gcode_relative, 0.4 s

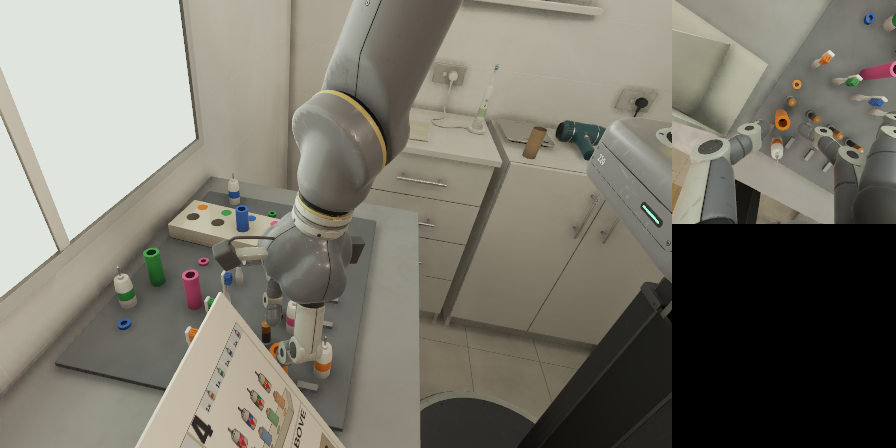R 519 144 121, 20 7 -98, 54 -84 5, 36, tips 0 -30 176, 30 125 157, 0 29 178, -30 124 157. Base. Camera 429 451 523, 9 -81 -58, -98 -18 10

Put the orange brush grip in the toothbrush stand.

G91 G1 X-0.7 Y-0.3 Z-19.2
